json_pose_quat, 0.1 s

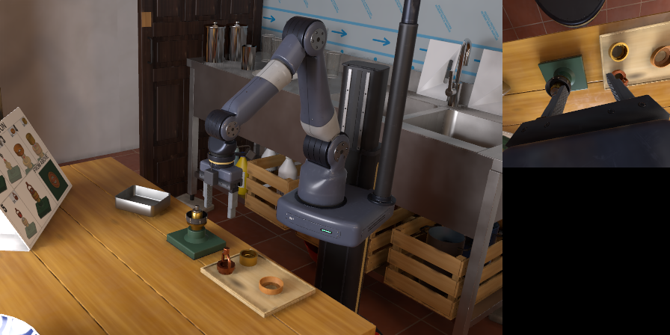R 467 -86 135, 0 1 -100, 12 99 1, 75. Camera 1556 733 786, -77 -52 -36, -57 82 6
{"arm": {"position": [0.467, -0.086, 0.135], "rotation": [0.001, 0.061, 0.998, 0.004], "gripper": 0.075}}

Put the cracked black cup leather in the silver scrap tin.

{"arm": {"position": [0.469, -0.127, 0.157], "rotation": [-0.001, 0.043, 0.999, 0.000]}}
